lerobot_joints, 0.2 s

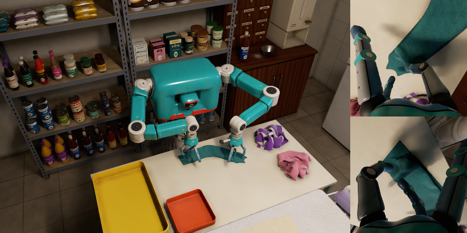R joints 75 34 -69 110 79 -93 -12, 381 -73 51, 0 0 -100, -19 98 0, 17, tips 0 -48 120, 101 0 104, 0 -18 105, -101 0 103. L joints 79 48 -76 102 -94 83 -62, 452 166 49, 0 0 -100, -67 -75 0, 41, tips 0 -2 118, 94 0 110, 0 -56 123, -97 0 107. Torso joints 405. Base. Camera 1488 -460 1307, -74 20 -64, 28 96 -2
{"right_j1.pos": 75.0, "right_j2.pos": 34.0, "right_j3.pos": -69.3, "right_j4.pos": 109.8, "right_j5.pos": 79.4, "right_j6.pos": -92.6, "right_j7.pos": -12.4, "right_grip.pos": 13, "right_thumb_x.pos": 0.0, "right_thumb_y.pos": -48.3, "right_thumb_z.pos": 120.0, "right_index_x.pos": 100.7, "right_index_y.pos": 0.0, "right_index_z.pos": 104.1, "right_middle_x.pos": 0.0, "right_middle_y.pos": -18.0, "right_middle_z.pos": 104.8, "right_ring_x.pos": -101.4, "right_ring_y.pos": 0.0, "right_ring_z.pos": 103.3, "left_j1.pos": 78.7, "left_j2.pos": 48.5, "left_j3.pos": -76.1, "left_j4.pos": 102.4, "left_j5.pos": -93.9, "left_j6.pos": 82.9, "left_j7.pos": -62.1, "left_grip.pos": 32, "left_thumb_x.pos": 0.0, "left_thumb_y.pos": -1.7, "left_thumb_z.pos": 117.9, "left_index_x.pos": 94.1, "left_index_y.pos": 0.0, "left_index_z.pos": 110.5, "left_middle_x.pos": 0.0, "left_middle_y.pos": -55.8, "left_middle_z.pos": 123.1, "left_ring_x.pos": -97.0, "left_ring_y.pos": 0.0, "left_ring_z.pos": 107.2, "t1.pos": 404.7, "forward.pos": 0.0, "left.pos": 0.0, "turn_left.pos": 0.0}

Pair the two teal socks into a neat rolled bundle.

{"right_j1.pos": 75.4, "right_j2.pos": 35.2, "right_j3.pos": -68.6, "right_j4.pos": 110.7, "right_j5.pos": 80.4, "right_j6.pos": -93.1, "right_j7.pos": -12.6, "right_grip.pos": 41, "right_thumb_x.pos": 0.0, "right_thumb_y.pos": -55.3, "right_thumb_z.pos": 123.0, "right_index_x.pos": 96.7, "right_index_y.pos": 0.0, "right_index_z.pos": 108.1, "right_middle_x.pos": 0.0, "right_middle_y.pos": 17.4, "right_middle_z.pos": 120.3, "right_ring_x.pos": -96.4, "right_ring_y.pos": 0.0, "right_ring_z.pos": 108.3, "left_j1.pos": 79.2, "left_j2.pos": 49.7, "left_j3.pos": -75.5, "left_j4.pos": 102.7, "left_j5.pos": -92.8, "left_j6.pos": 83.6, "left_j7.pos": -64.3, "left_grip.pos": 31, "left_thumb_x.pos": 0.0, "left_thumb_y.pos": 23.3, "left_thumb_z.pos": 122.9, "left_index_x.pos": 97.1, "left_index_y.pos": 0.0, "left_index_z.pos": 107.5, "left_middle_x.pos": 0.0, "left_middle_y.pos": -31.7, "left_middle_z.pos": 123.1, "left_ring_x.pos": -96.0, "left_ring_y.pos": 0.0, "left_ring_z.pos": 108.2, "t1.pos": 404.8, "forward.pos": 0.2, "left.pos": 0.0, "turn_left.pos": 0.0}
